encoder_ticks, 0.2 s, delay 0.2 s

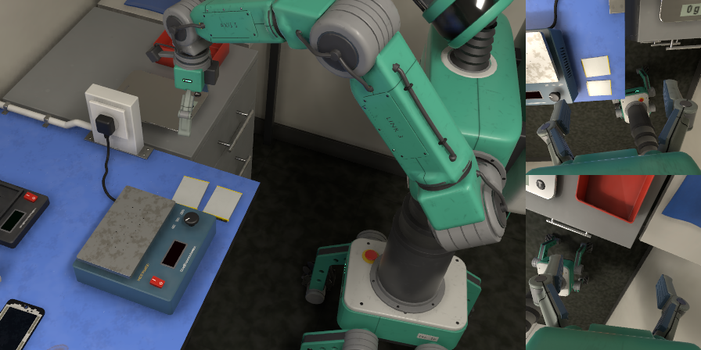R joints 129 48 52 93 114 82 -145, 531 -387 537, 0 0 -100, 0 -100 0, 116. L joints 145 -7 24 81 -9 -64 27, 541 84 582, 0 0 -100, 0 -100 0, 116. Torso joints 158. Base. Camera 262 999 1450, 10 -67 -74, -98 -20 5
3516,2599,2638,3111,3346,2985,396,116,3693,1972,2317,2972,1945,1323,2356,116,158,0,0,2048

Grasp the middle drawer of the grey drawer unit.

3515,2606,2636,3110,3344,2983,390,116,3692,1964,2319,2965,1947,1319,2361,116,158,-56,96,2126
